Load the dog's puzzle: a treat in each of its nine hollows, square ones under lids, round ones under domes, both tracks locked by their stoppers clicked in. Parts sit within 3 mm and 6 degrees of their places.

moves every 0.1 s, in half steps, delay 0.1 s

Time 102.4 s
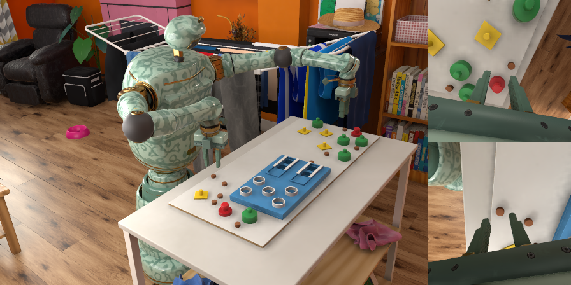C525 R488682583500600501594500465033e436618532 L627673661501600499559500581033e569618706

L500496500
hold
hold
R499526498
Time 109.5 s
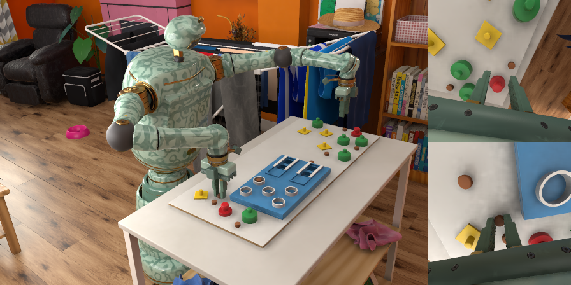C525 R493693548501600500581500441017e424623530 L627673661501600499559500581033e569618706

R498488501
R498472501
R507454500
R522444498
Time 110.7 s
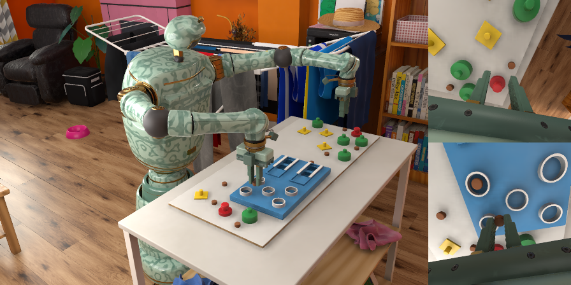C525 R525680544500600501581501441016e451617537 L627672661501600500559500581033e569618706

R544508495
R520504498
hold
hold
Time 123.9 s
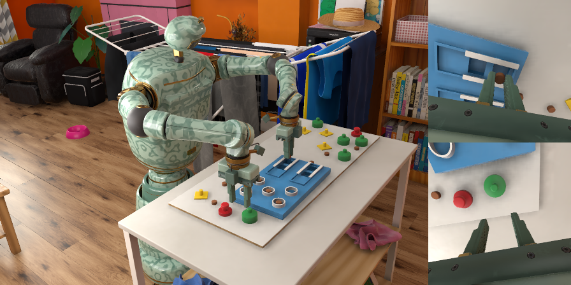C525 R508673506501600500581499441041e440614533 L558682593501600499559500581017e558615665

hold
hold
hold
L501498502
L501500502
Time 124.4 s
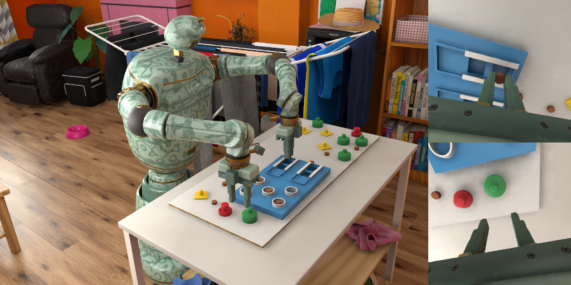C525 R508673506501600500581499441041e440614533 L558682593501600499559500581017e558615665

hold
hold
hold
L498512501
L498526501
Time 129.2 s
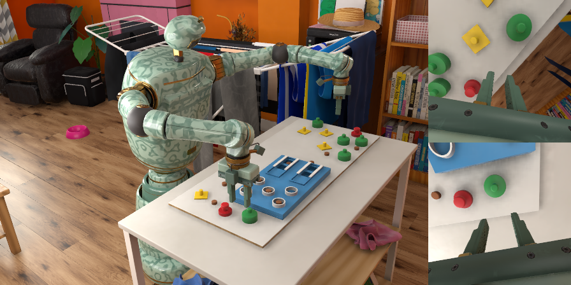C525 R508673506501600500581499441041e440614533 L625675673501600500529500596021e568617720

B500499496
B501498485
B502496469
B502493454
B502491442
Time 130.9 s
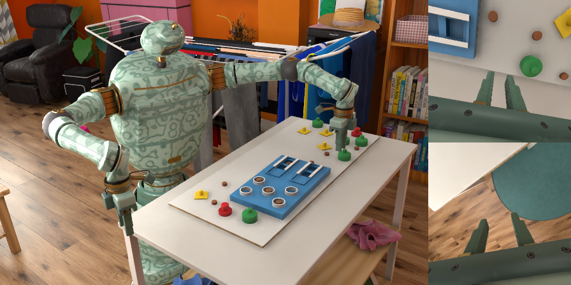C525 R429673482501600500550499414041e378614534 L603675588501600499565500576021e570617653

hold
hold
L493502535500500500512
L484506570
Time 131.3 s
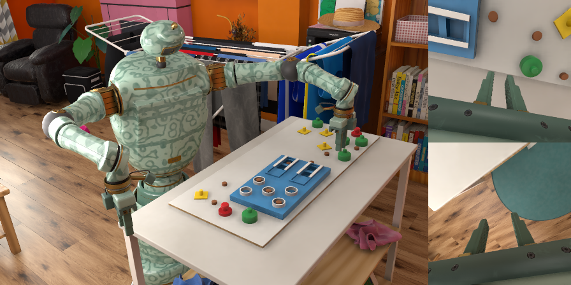C525 R429673482501600500550499414041e378614534 L603675588501600499565500576021e570617653

L480516594
L479524597
L481528584
L484524563
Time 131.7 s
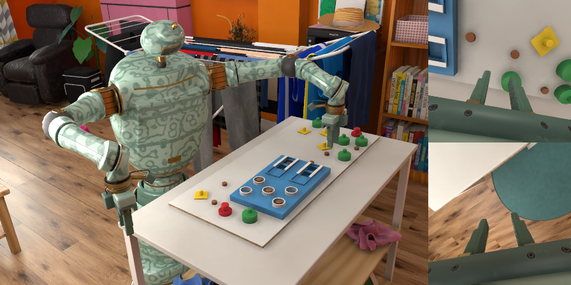C525 R429673482501600500550499414041e378614534 L600678605502600499565500576033e572619673

L491514536
L497504514
hold
hold
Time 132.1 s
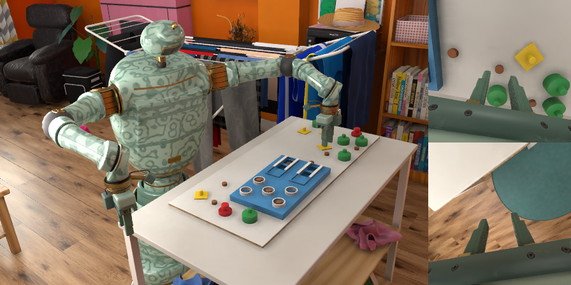C525 R429673482501600500550499414041e378614534 L598682613501600499565500576033e572621682

L500526500
L500550500
L501552502
L501538502
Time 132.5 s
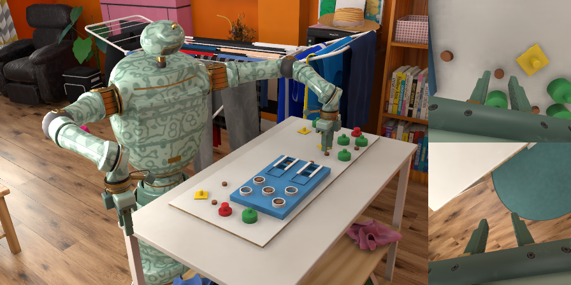C525 R429673482501600500550499414041e378614534 L598689613501600500565500576033e572623681

L500518500
L500506500
hold
hold
L498498501500500500467
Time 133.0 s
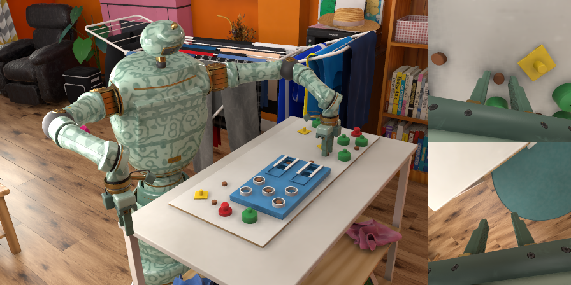C525 R429673482501600500550499414041e378614534 L598692613501600500565500576033e572624680

hold
hold
hold
L500496500
L500482500
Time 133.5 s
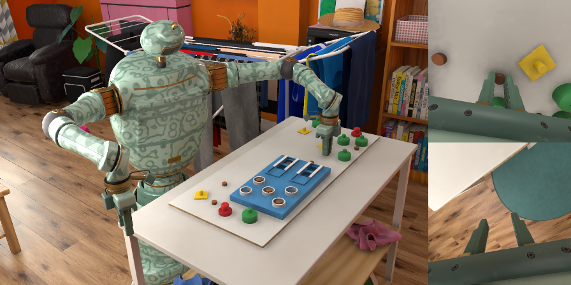C525 R429673482501600500550499414041e378614534 L598692613501600500565500576017e572624680

L496464498
L488452484
L476448463e502478476
L465456442500500500500e502474457
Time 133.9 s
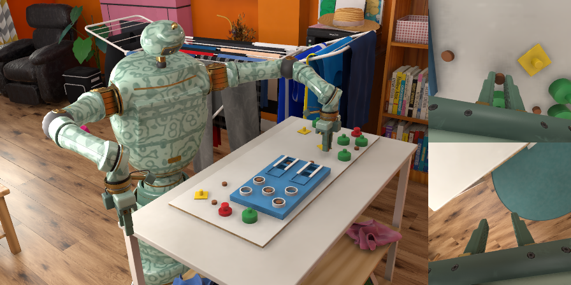C525 R429673482501600500550499414041e378614534 L597686612501600499565500576017e572623680

L457468428e501476443
L450482421
L449492419
L449502416
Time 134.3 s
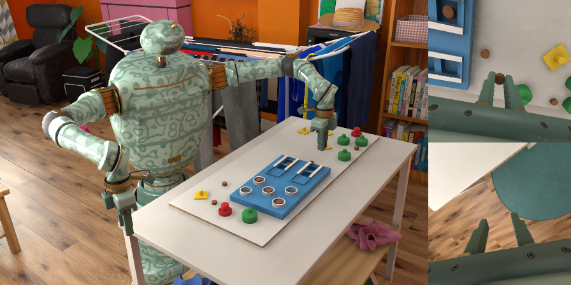C525 R429673482501600500550499414041e378614534 L589679598501600500565500576017e572618669

L452508419
L458514434
L469514453
L485510474
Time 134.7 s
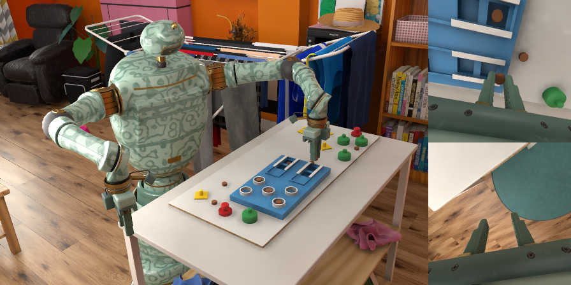C525 R429673482501600500550499414041e378614534 L579681581501600500565499576017e570617653

hold
hold
L499498503
L498500501
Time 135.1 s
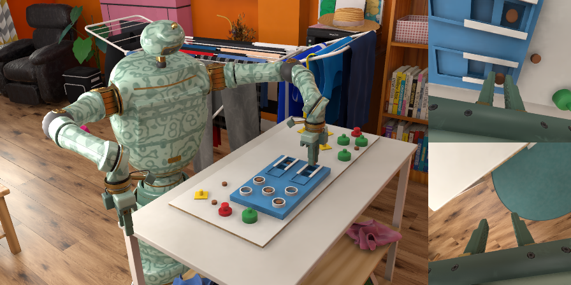C525 R429673482501600500550499414041e378614534 L577682578501600499565500576017e569618650

L498512501
L499524503
L499526503
L499518503
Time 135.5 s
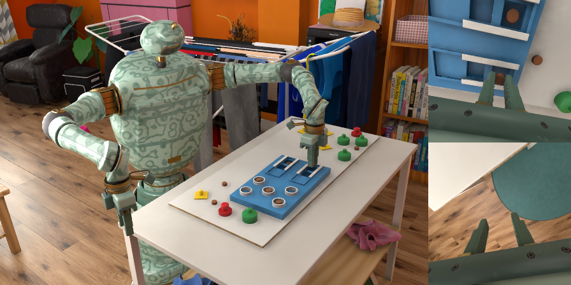C525 R429673482501600500550499414041e378614534 L576685578501600499565500576017e569619650

L498508501
hold
hold
L501498502500500500514
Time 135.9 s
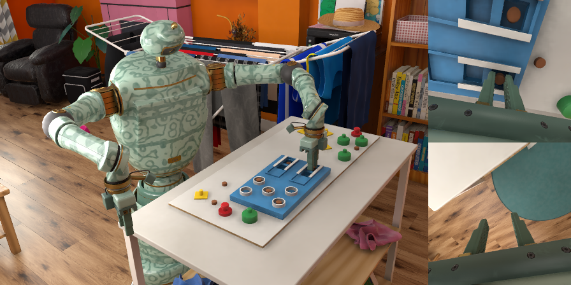C525 R429673482501600500550499414041e378614534 L576688578501600499565500576017e569620650

L499498503500500500504
L501496502
L501480502
L504466502500502500500
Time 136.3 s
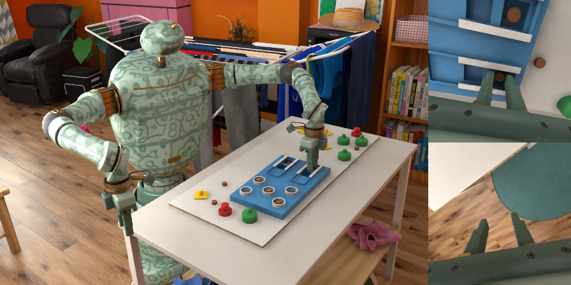C525 R429673482501600500550499414041e378614534 L576688578501600499565500576021e569620650

L522464522500510500500
L548474541500518500500
L566480556500524500500
L575482562500528500500
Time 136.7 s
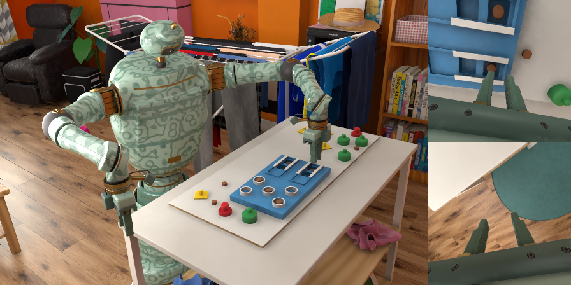C525 R429673482501600500550499414041e378614534 L582681582501600499570500572021e570618654

L577482566500530500500e506498545
L578486567500530500500
L577492566500530500500
L578496567502530499500
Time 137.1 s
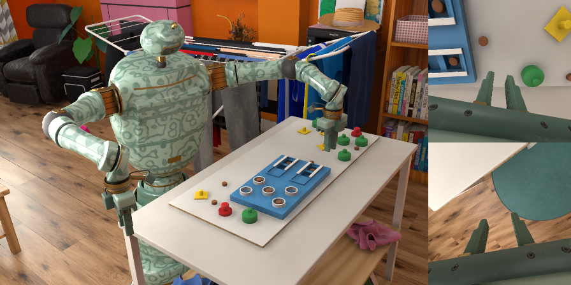C525 R429673482501600500550499414041e378614534 L598678595500600498583501555021e572619664

L580502566501530497500
L580506566499530498500
L580510564500530500500
L577516561502528499500
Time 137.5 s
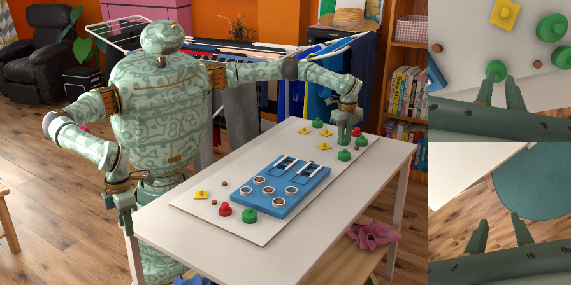C525 R429673482501600500550499414041e378614534 L614678609500600498593501535021e572622669

L564518552501524497500
L550514540501518497500
L527506521501510497500
hold
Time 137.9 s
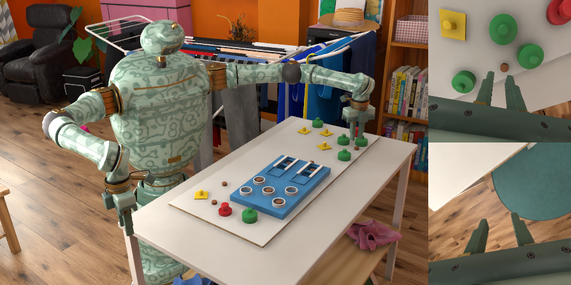C525 R429673482501600500550499414041e378614534 L628682620499600499598501519021e572624667

L500498500
L500498500500500500500
hold
hold
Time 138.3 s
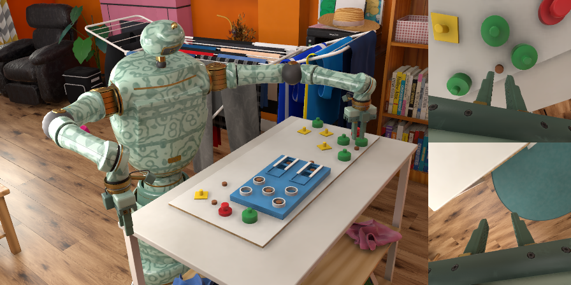C525 R429673482501600500550499414041e378614534 L629682621500600499599500517021e572625666

L498524501499500498512
L497548499
L498552501
L499538498
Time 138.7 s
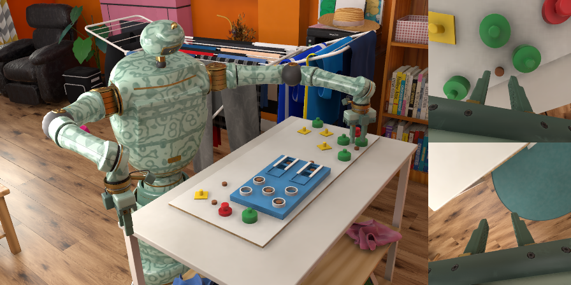C525 R429673482501600500550499414041e378614534 L629687621500600499599500517033e572627666

L498518501
L498506501
hold
hold
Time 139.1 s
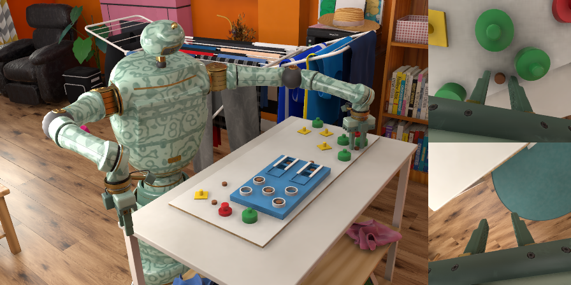C525 R429673482501600500550499414041e378614534 L629692621500600498599500517033e572629666

L500498500500500500467
hold
hold
hold
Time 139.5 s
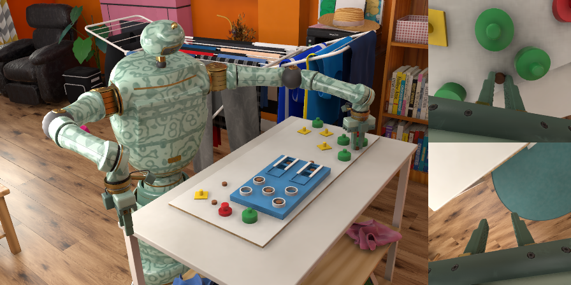C525 R429673482501600500550499414041e378614534 L629692621500600498599500517017e572629666

L498496501
L498480501
L497464499
L482450485500494500500e501472509
L461444470500486500500
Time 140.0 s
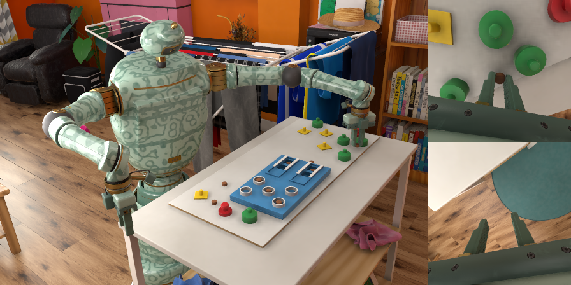C525 R429673482501600500550499414041e378614534 L629687620501600498598500517017e572628666

L442448453501480502500
L430456442501478502500
L423472434501476502500
L417482431501476502500
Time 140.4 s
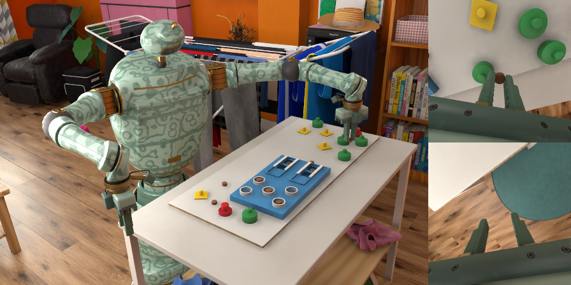C525 R429673482501600500550499414041e378614534 L616677610501600499595499531017e572622669

L416492429499476503500
L416496427498478501500e497482467
L418500426498478501500
L417504428500476500500
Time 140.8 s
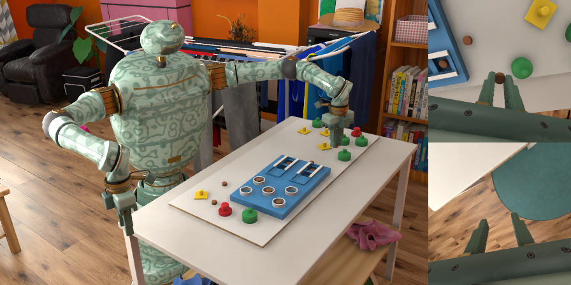C525 R429673482501600500550499414041e378614534 L599676595501600499588499547017e572619664

L418508430501476502500
L419510432498478501500
L419514432498478501500
L420516434498478501500
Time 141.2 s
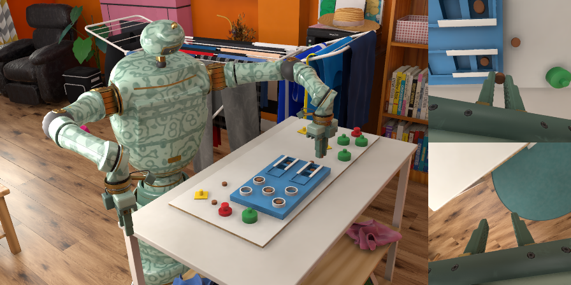C525 R429673482501600500550499414041e378614534 L582678580501600499579500562017e570617653

L433518442498482501500
L452516459500486500500
L474510480500492500500
L492502495
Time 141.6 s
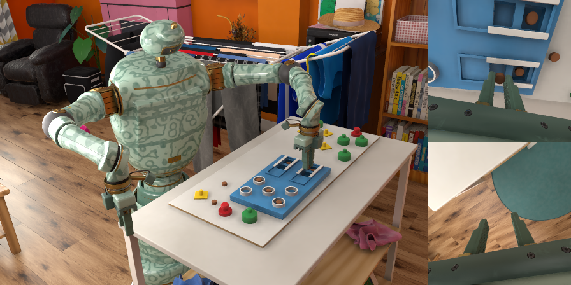C525 R429673482501600500550499414041e378614534 L570682569501600500570499571017e566617642

hold
hold
L500514500
L500528500
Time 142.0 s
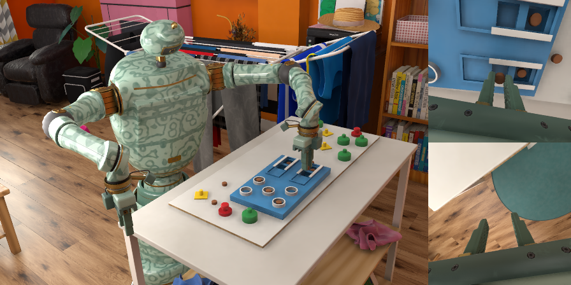C525 R429673482501600500550499414041e378614534 L569682569501600499570500571017e566617642

L499528503
L499518503
L498508501
hold
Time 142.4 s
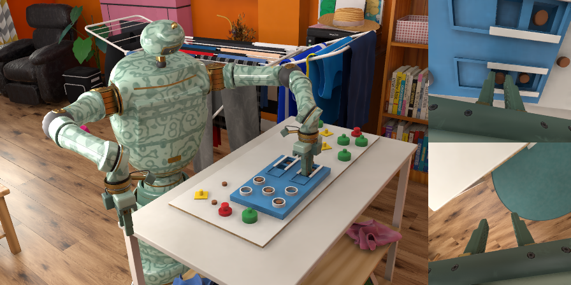C525 R429673482501600500550499414041e378614534 L569687569501600499570500571017e566620641

hold
hold
L501498502498500501516
hold
hold
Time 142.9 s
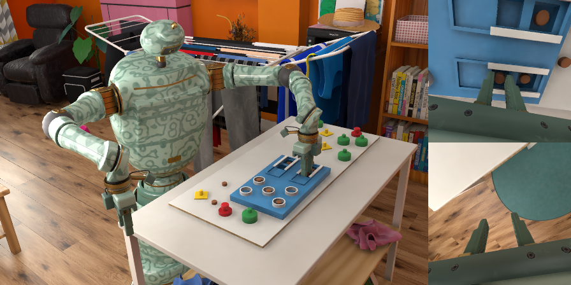C525 R429673482501600500550499414041e378614534 L569688569501600499570500571032e566620641

L498500501
L498490501
L498470501e499478498
L501464509500508500500
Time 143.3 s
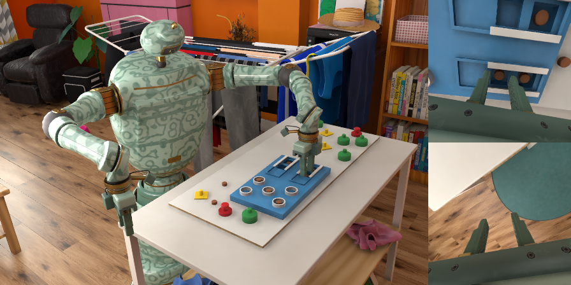C525 R429673482501600500550499414041e378614534 L569686569501600499570501571033e566620642

L505474520500522500500
L512488532500532500500
L515492537500538500500
L515492540500538500500
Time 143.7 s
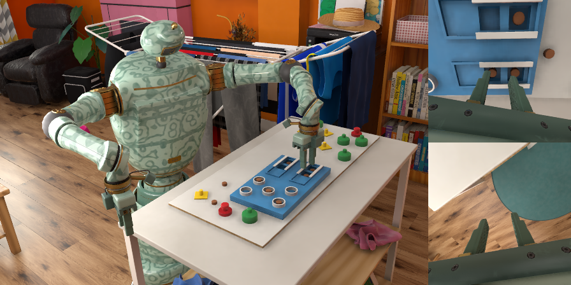C525 R429673482501600500550499414041e378614534 L571682574501600498581500558033e568617646

L514494543502538499500
L514496543502538499500
L514496543500536500500
L515498545500536500500
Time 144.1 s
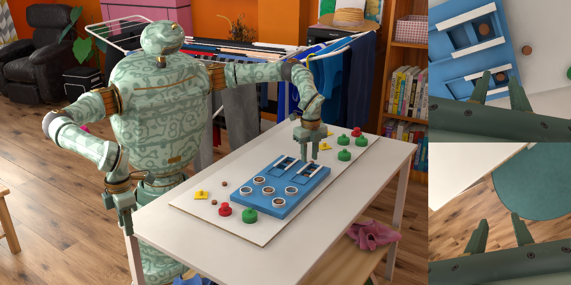C525 R429673482501600500550499414041e378614534 L574681582501600498594500533033e570619654

L516500542500536500500
L516502542501538502500
L514502543503538501500
L514502538500536500500
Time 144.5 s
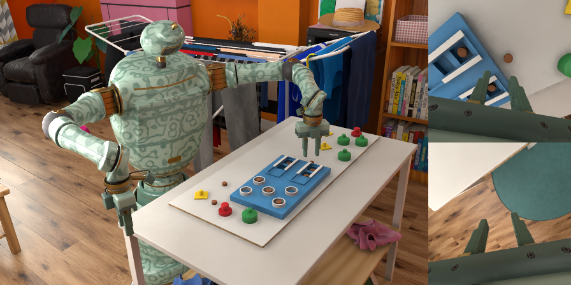C525 R429673482501600500550499414041e378614534 L577681591500600498600500506033e572621663

L510504532500536500500
L508502521500528500500
L503500510500514500500
hold
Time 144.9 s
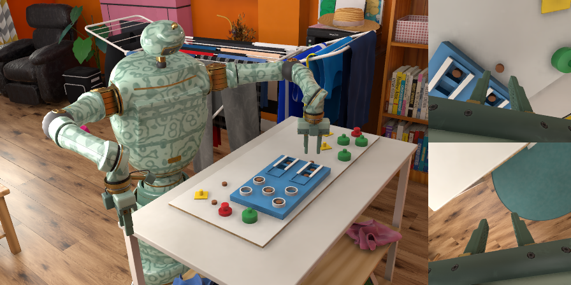C525 R429673482501600500550499414041e378614534 L579682597499600498599500484033e572622669

hold
hold
L498524501502500499500
L498550501
L498552501
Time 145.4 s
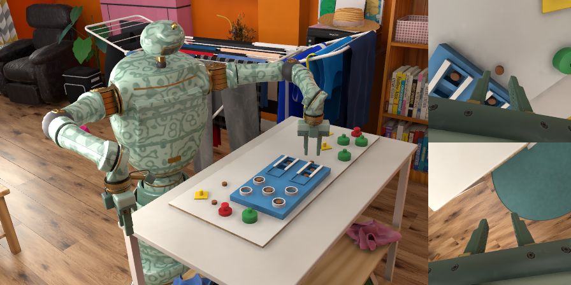C525 R429673482501600500550499414041e378614534 L579685597500600499599500483033e572623669

L499538503
L499518503
hold
hold
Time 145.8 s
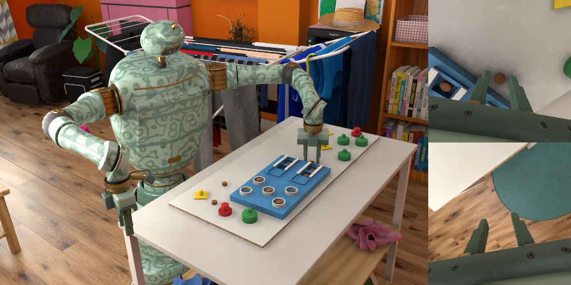C525 R429673482501600500550499414041e378614534 L579692597500600499599500483033e572626669

L498500501500500500467
hold
hold
hold
L500482500
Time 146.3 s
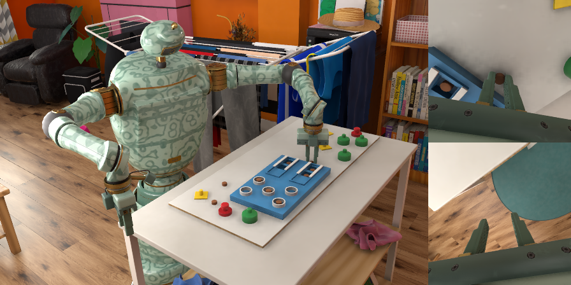C525 R429673482501600500550499414041e378614534 L579692597500600499599500483016e572626669

L500452500
L495440499500492500500
L484454496500478500500
L472472489500466500500e499478494
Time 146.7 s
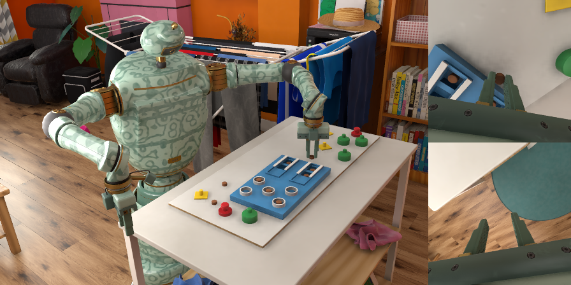C525 R429673482501600500550499414041e378614534 L579685597500600499599500485016e572624669

L463482485500462500500
L456486482500462500500
L455490480500464500500
L455494480500464500500
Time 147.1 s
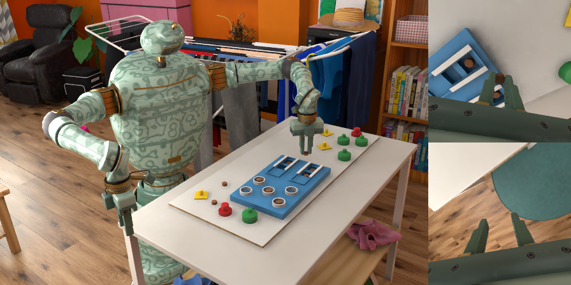C525 R429673482501600500550499414041e378614534 L572680594500600499599500511016e572620667

L453496479498464501500
L453498479498462501500
L452502482500462500500
L455504483500462500500
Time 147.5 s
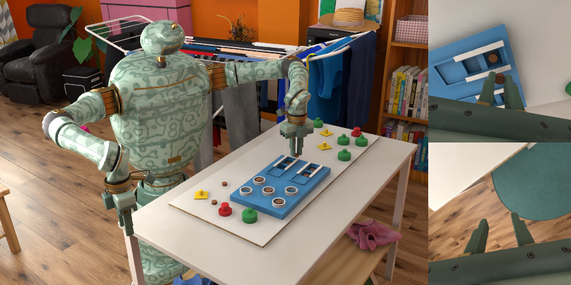C525 R429673482501600500550499414041e378614534 L562679589501600499593500538016e572618662

L454504481500464500500
L459506483498464501500
L467508487498462501500
L479508492500470500500
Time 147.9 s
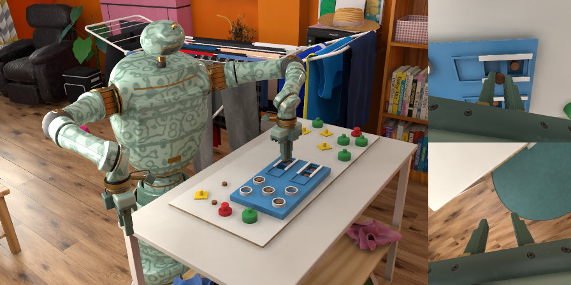C525 R429673482501600500550499414041e378614534 L553681586501600499579500561016e570616656

hold
hold
hold
L498514501499500503500
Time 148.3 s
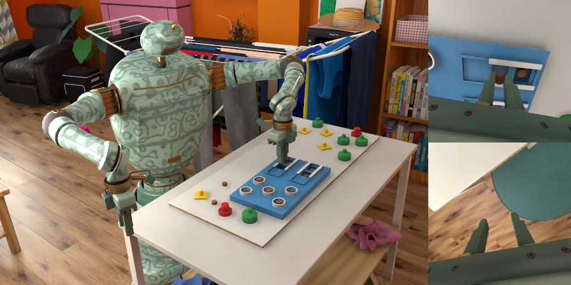C525 R429673482501600500550499414041e378614534 L551682584501600499570499571016e570615654

L497528502
L498530501
L501520502
L498508501
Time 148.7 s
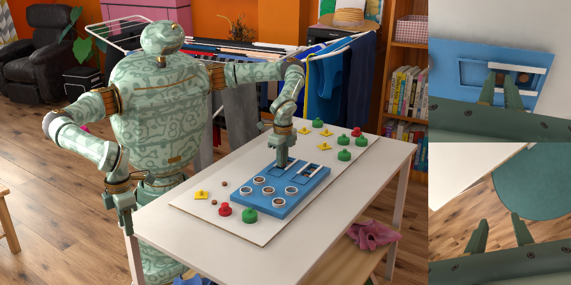C525 R429673482501600500550499414041e378614534 L550687584500600499570500571016e570618653

hold
hold
hold
L501498502500500500517
hold
